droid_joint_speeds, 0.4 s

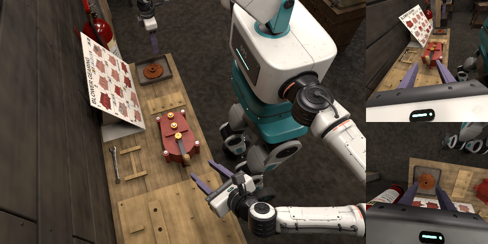R joints 82 79 -74 111 -89 98 31, 391 -399 989, 0 0 -100, -2 100 0, 60. L joints 86 102 -93 121 142 -53 -73, 370 267 1041, 30 -79 -53, -93 -36 1, 60. Torso joints 389. Base. Camera 459 559 1824, -8 -52 -85, -96 27 -7

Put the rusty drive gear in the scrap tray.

done
